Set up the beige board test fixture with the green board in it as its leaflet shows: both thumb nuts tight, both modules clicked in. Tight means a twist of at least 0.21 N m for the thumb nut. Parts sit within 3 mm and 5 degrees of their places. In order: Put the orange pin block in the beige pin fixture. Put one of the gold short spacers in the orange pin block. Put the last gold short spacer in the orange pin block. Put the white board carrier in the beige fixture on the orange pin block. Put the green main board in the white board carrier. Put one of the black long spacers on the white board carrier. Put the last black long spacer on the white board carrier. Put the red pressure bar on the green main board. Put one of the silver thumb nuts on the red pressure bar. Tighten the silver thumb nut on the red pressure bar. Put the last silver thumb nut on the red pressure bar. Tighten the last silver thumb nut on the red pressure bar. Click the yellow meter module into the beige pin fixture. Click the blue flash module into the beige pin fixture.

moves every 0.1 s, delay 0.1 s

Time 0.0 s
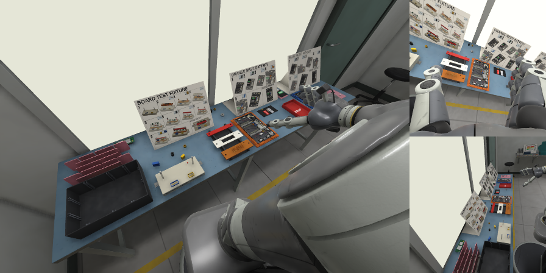C549 R580590364464550579577468556153t500408676i530590678m500590678r470590678e528523257

hold
R500499500
R500496500e500496500
R500492500e500491500
R500488500e500487500
R500485500e500484500
R500482500e500481500
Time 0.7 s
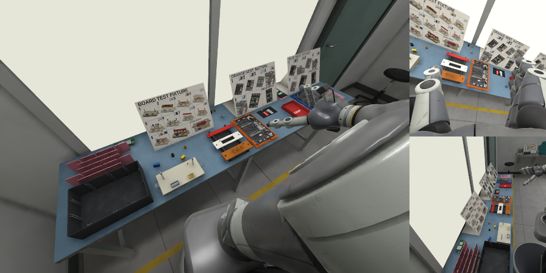C549 R580590364464550579577468556153t500408676i530590678m500590678r470590678e528523257

R500478500e500480500
R500475500e499480499
R500475500e499480498
R500478500e500480499
R500481500e500480500
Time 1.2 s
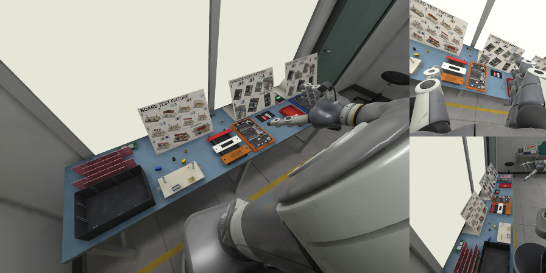C549 R580588364464550579577468556153t500408676i530590678m500590678r470590678e528523256

R500481500e500480501
R500480500e500480500
R500481500e500480500
R500480500e500480500
R500480500e500480501
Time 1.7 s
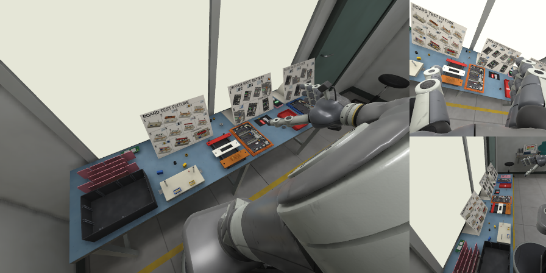C549 R580589364464550579577468556153t500408676i530590678m500590678r470590678e528523256

R500480500e500480500
R500480500e500480500
R500481500e500480500
R500480500e500480500
R500480500e500480500
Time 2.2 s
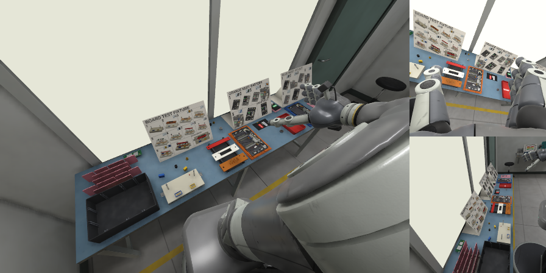C549 R580589364464550579577468556153t500408676i530590678m500590678r470590678e528523256

R500481500e500480500
R500480500e500480500
R500480500e500480500
R500480500e500480500
R500479500e500480500
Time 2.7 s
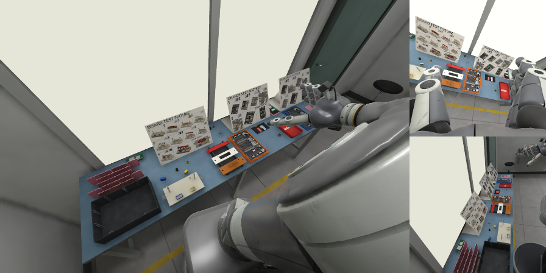C549 R580589364464550579577468556153t500408676i530590678m500590678r470590678e528523256

R500479500e500480500
R500480500e500480500
R500481500e500480500
R500481500e500480501
R500481500e500480501
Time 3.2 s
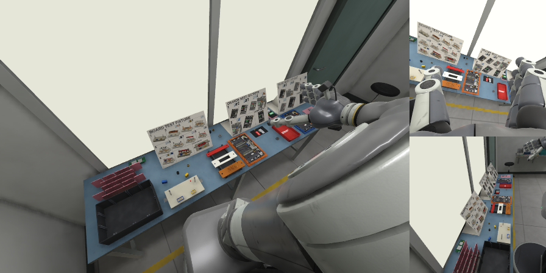C549 R580588364464550579577468556153t500408676i530590678m500590678r470590678e528523256

R500480500e500480500
R500480500e500480500
R500481500e500480500
R500482500e500480500
R500483500e501480501
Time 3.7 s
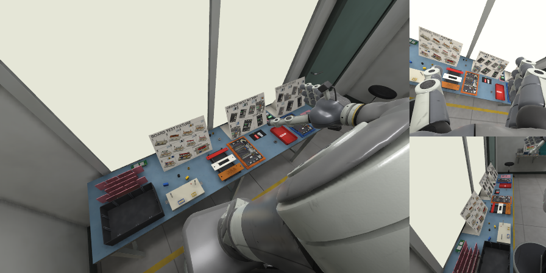C549 R580589364464550579577468556153t500408676i530590678m500590678r470590678e528523257

R500486500e501481502
R500491500e501487501
R500495500e500494500
hold
hold
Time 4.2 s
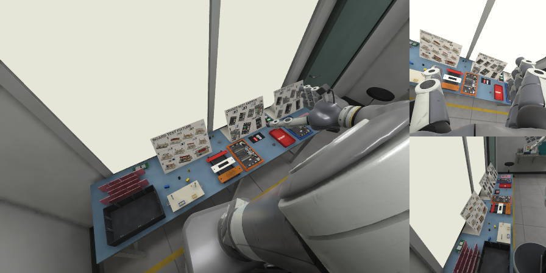C549 R580591364464550579577468556153t500408676i530590678m500590678r470590678e528523257

hold
R500500501
R499501502
R499502503
R499504504500499500500
R499506505499498500500
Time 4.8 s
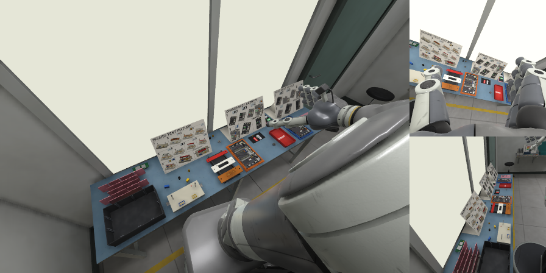C549 R580591365464550579577468556153t500408676i530590678m500590678r470590678e528523258

R499508507
R498510509499499500500
R497512510499498500500
R496513511499497500500
R496515512499497500500
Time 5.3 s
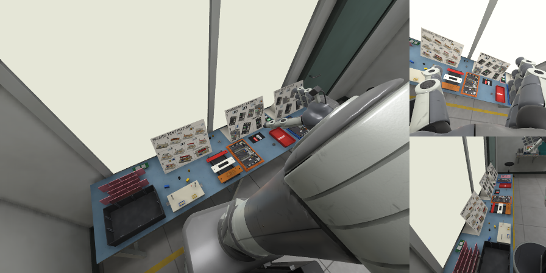C549 R579596369461552576575469559153t500408676i530590678m500590678r470590678e531522264

R496518513498497500500
R495520514498497500500
R493521515498497500500
R492523515498497499500
R492525515498497499500
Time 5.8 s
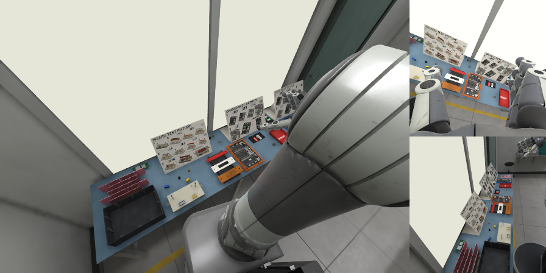C549 R576607376456554572571471565153t500408676i530590678m500590678r470590678e536522275

R491527515497496499500
R490528515497496498500e503504529
R489530515497496497500e500505532
R486534515497495497500e499507534
R487535514497496497500e499508534
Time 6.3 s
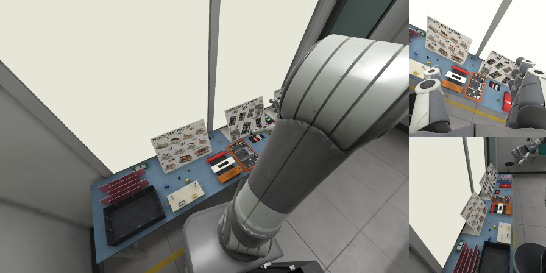C549 R570622385452559565564473572153t500408676i530590678m500590678r470590678e538524291

R487535512497496497500e497509533
R486536510496495496500e495511534
R485538509496495495500e493513534
R485538509496495495500e490515534
R486539506496494495500e488516534
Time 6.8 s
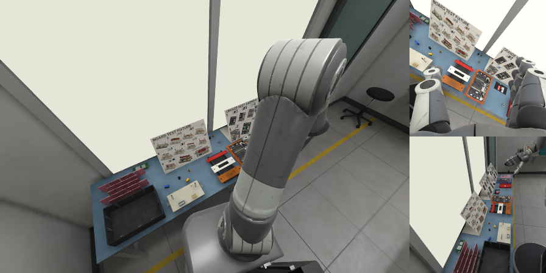C549 R562643391451566556555474579153t500408676i530590678m500590678r470590678e536530311

R486539504496494494500e486518533
R486540503496494493500e483519532
R486540502496493493500e481521531
R487539500497493492500e479522530
R488538498497493492500e476523528
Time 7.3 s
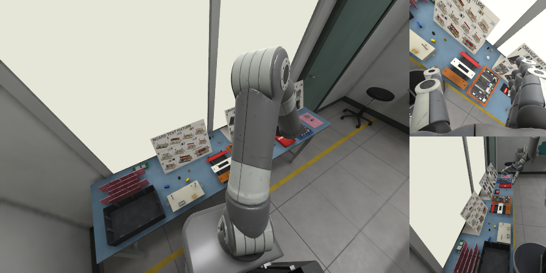C549 R554665393452576544541475588153t500408676i530590678m500590678r470590678e528541330

R489537497496492492500e475525526
R490537496496491491500e474527523
R491536496496491491500e473527521
R492534495497491491500e472527519
R493533495497491491500e471528516
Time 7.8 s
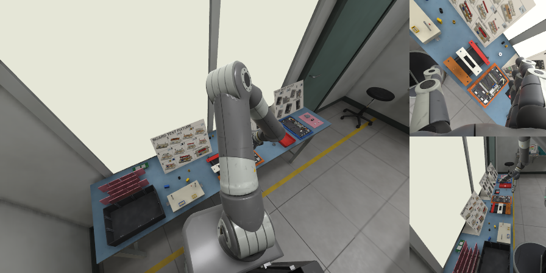C549 R549687391459586531522477595153t500408676i530590678m500590678r470590678e514555344

R494532494496490491500e471529514
R495530494497490491500e471530512
R496528494497490491500e471528509
R497526494497490491500e472527506
R498525494497490491500e473528504
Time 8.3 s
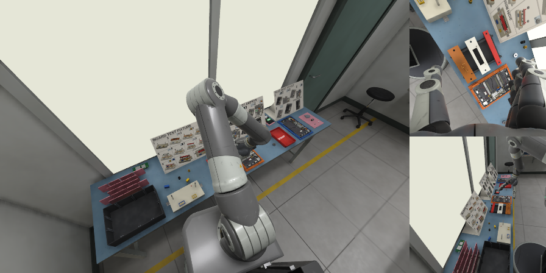C549 R546704388469593518500481598153t500408676i530590678m500590678r470590678e499572352

R499523494498490492500e475528503
R499521494498490492500e476527501
R499520494498491492500e478527500
R500519495498491493500e478525499
R501517496498491493500e481524498
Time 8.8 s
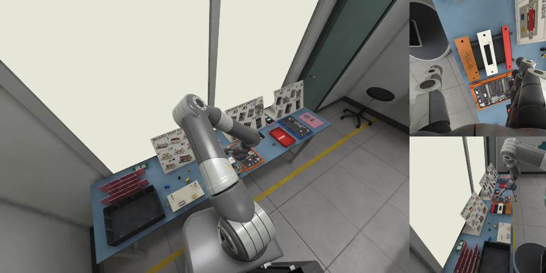C549 R545717384481598509478487597153t500408676i530590678m500590678r470590678e486587354

R501515496498492494500e482523497
R501513496498493494500e483522496
R501512497499493495500e486519496
R501511497499493495500e486518495
R502509497499494495500e488516495
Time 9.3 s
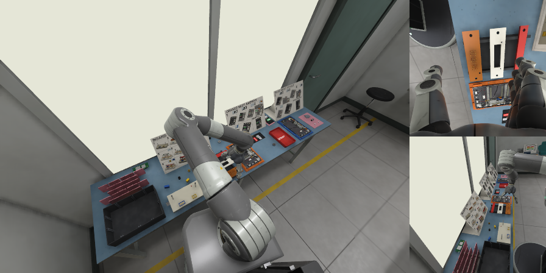C549 R546726382492600503462494592153t500408676i530590678m500590678r470590678e477600352

R502507498499495496500e490514496
R502506498499496497500e493512497
R501506499499496498500e493510497
R501505499500497498500
R501503499500498498500
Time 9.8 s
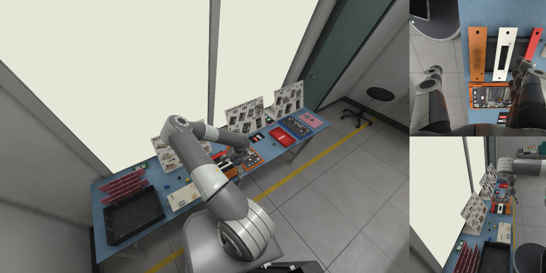C549 R547730381498600500453499588153t500408676i530590678m500590678r470590678e471607350

hold
hold
hold
R500506500500499500500t500508500i500492500m500492500r500492500
R500513500t500506502i500498501m500498501r500498501
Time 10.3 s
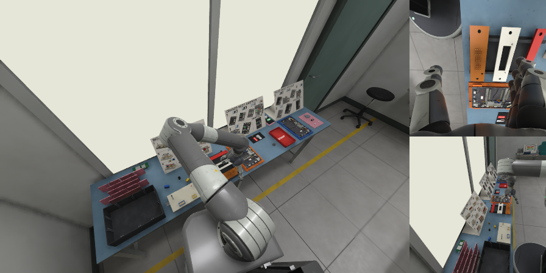C549 R548731381500600500451500587153t500408676i530590678m500590678r470590678e471608350

R500517500t500513504i500494502m500494502r500494502
R500518500t500504499i500495499m500495499r500495499e499516501
R500516499t500507498i500491499m500491499r500491499
R500512500t500505497i500492498m500492498r500492498
R500506500t500506498i500490499m500490499r500490499
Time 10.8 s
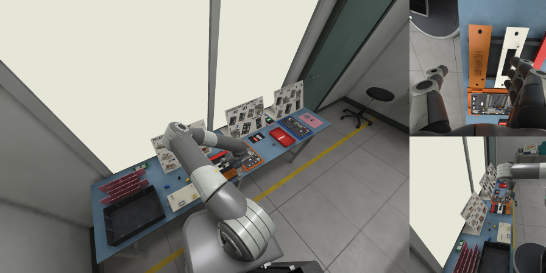C549 R548740381500600500450500587134t500421677i530578679m500578679r470578679e471616351

Rt500506500i500489500m500489500r500489500
Rt500507500i500488500m500488500r500488500
Rt500507500i500488500m500488500r500488500
Rt500508500i500488500m500488500r500488500
Rt500508499i500488500m500488500r500488500
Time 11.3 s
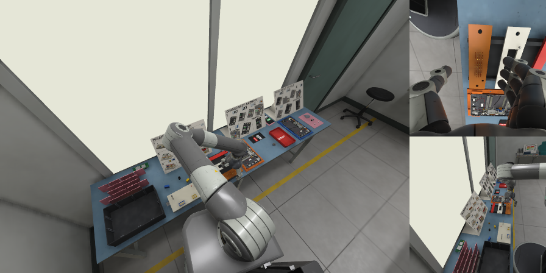C549 R548741381500600500450500587107t500430676i530560678m500560678r470560678e471617351

Rt500509499i500488500m500488500r500488500
Rt500509500i500495500m500495500r500495500
Rt500510500i500495500m500495500r500495500
Rt500511500
Rt500506500i500499500m500499500r500499500
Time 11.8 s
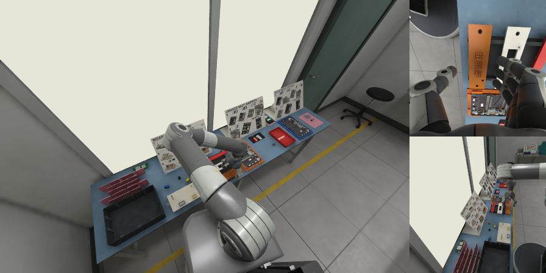C549 R548741381500600500450500587083t500442676i530548678m500548678r470548678e471617351

Rt500508500i500494500m500494500r500494500
Rt500503500i500499500m500499500r500499500
Rt500506500i500497500m500497500r500497500
Rt500502500i500502500m500502500r500502500
hold
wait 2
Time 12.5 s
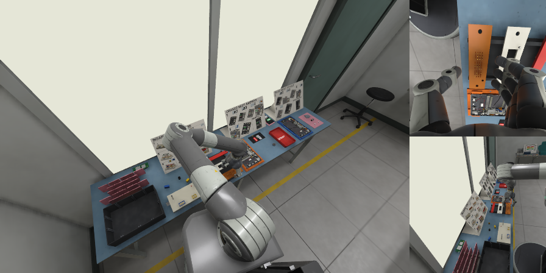C549 R548741381500600500450500587072t500451676i530546678m500546678r470546678e471617351

hold
R499506502
R499512503500499500500
R499515502
R499515501
R500514500
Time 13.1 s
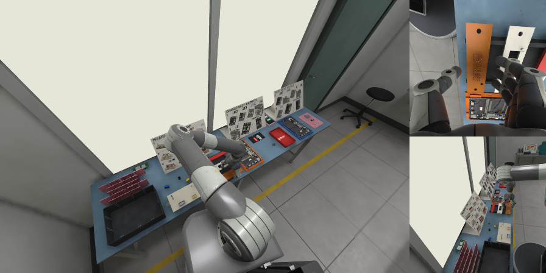C549 R547747381500600500450500586072t500451676i530546678m500546678r470546678e472620351

R501513499
R500511500
R500510500e500512499
R500506500e498509498
Re499503499
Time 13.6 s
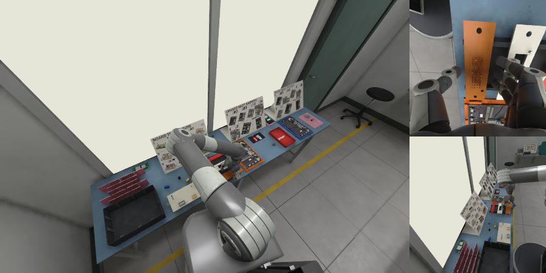C549 R547753381500600500450500586072t500451676i530546678m500546678r470546678e473626352

hold
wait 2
R500501500t500508500i500492500m500492500r500492500
Rt500512500i500488500m500488500r500488500
Rt500512500i500488500m500488500r500488500
Rt500503500i500498500m500498500r500498500
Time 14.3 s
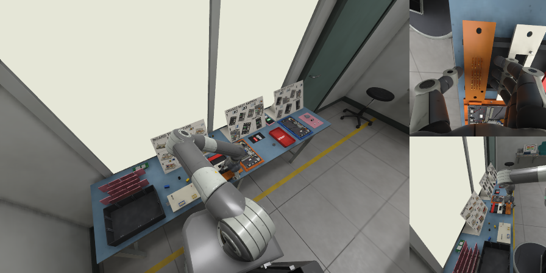C549 R547754382500600500450500586060t500457676i530540678m500540678r470540678e473627352

Rt500511497i500496499m500496499r500497499
Rt500523493i500490497m500490497r500490497
Rt500530490i500485496m500485496r500485496
hold
Rt500531490i500482496m500482496r500482496
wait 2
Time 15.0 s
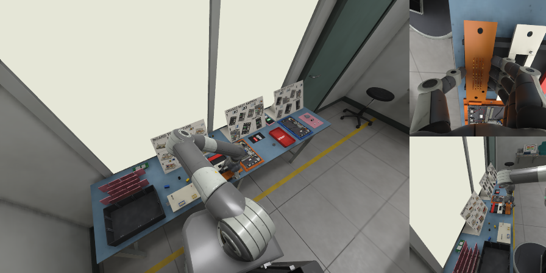C549 R547754382500600500450500586050t500463675i530536678m500535678r470535678e473627352

R499488499499500500500
R495476498
R485468494499500502500
R475466490498499504500
R465471486497498504500e483470484
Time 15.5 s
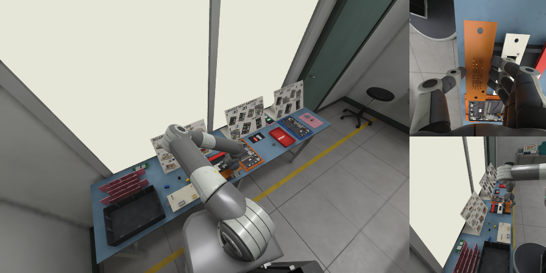C549 R542743380498600499449500586050t500463675i530535678m500535678r470535678e470618350

R458479483497498505500e480474480
R454483480498499505500e478475476
R453485479500499505500e478476473
R453487479501499504500e476479468
R453489478501500503500e474481463
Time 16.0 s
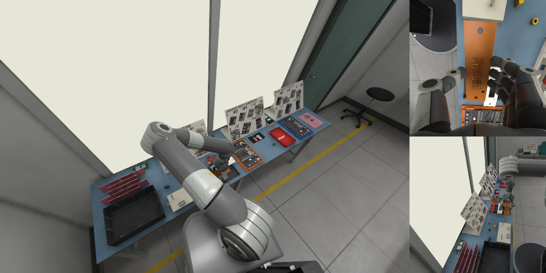C549 R518732369490599497447497585050t500463675i530535678m500535678r470535678e458602337

R452490478501501501500e472484456
R452491478501501499500
R451493478500502497500
R452495477499503496500
R452495478500502495500e481494440
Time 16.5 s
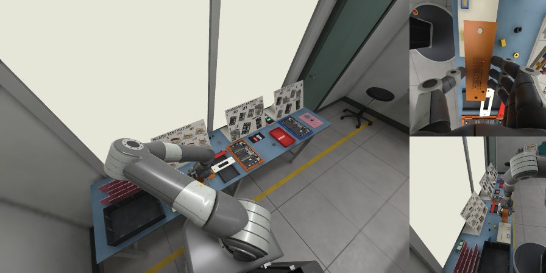C549 R491727357492600499449497586050t500463675i530535678m500535678r470535678e443594311

R452496478500501495500e484497439
R455500479500500496500
R462504482500500497500
R474509488
R486511494500499500500
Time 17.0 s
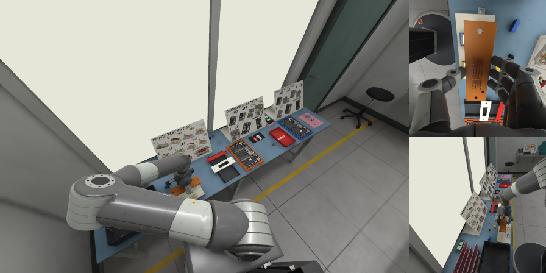C549 R468727346500600500451500587050t500463675i530535678m500535678r470535678e436592281

R495508498
hold
hold
hold
hold
R500503502
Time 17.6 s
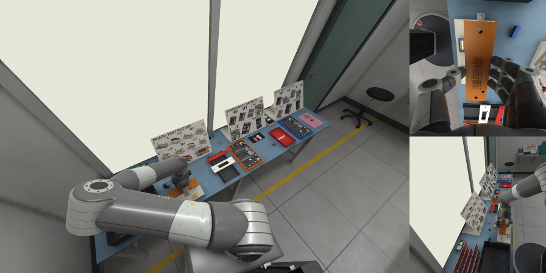C549 R466730345500600499450500587050t500463675i530535678m500535678r470535678e435594279

R500507503
R500507503
R501506501
R501507500501499500500
R500508500e498510498
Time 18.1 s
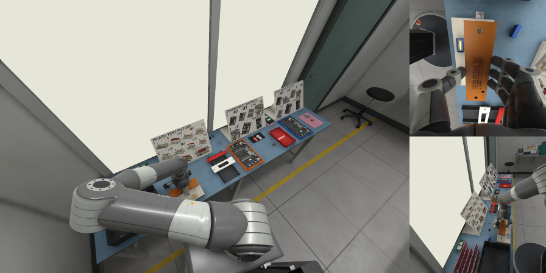C549 R466733346500600499450500587050t500463675i530535678m500535678r470535678e434597281

R500512500e497513499
R500516500
R500519500
R501520500
R500519500500500500500
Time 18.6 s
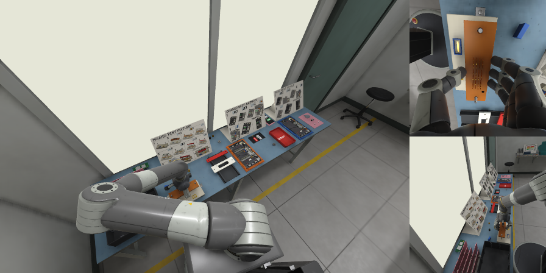C549 R465742346500600500449500586049t500463675i530535678m500535678r470535678e433605281

R500517500
R500513500
R501509500
hold
hold
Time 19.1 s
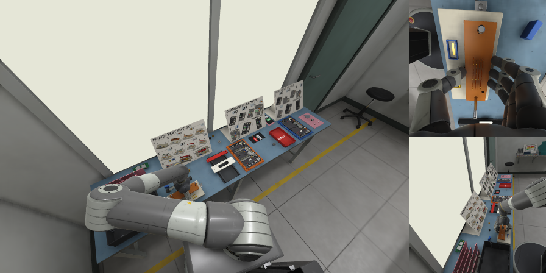C549 R466750346500600500449500586049t500463675i530535678m500535678r470535678e432612283

hold
R500501500t500516496i500491498m500491498r500491498
Rt500501500i500499500m500499500r500499500
Rt500499500i500501500m500501500r500501500
Rt500498500i500503500m500503500r500503500
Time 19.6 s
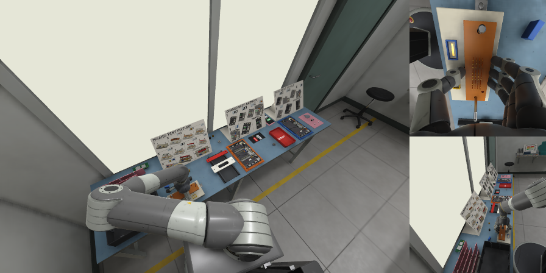C549 R466751346500600500449500586052t500461676i530536678m500536678r470536678e432613283

Rt500497500i500504500m500504500r500504500
Rt500495500i500506500m500506500r500506500
hold
Rr500504500
Rt500498500i500502500m500502500
